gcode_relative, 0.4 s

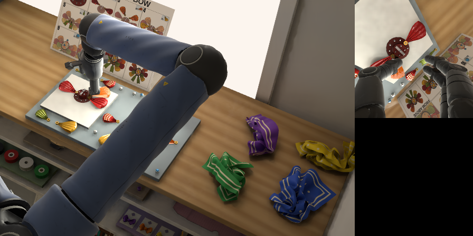R 634 356 77, 15 37 -92, 34 85 40, 53, tips 0 -40 177, 15 36 178, -15 35 178. Camera -128 -841 1416, 48 48 -73, 76 -64 8

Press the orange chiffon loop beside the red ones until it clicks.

G91 G1 X-1.6 Y-2.1 Z-3.3 A0.0 B0.0 C0.0 S52.2
M100 (thumb) 0.0 2.1 -1.5
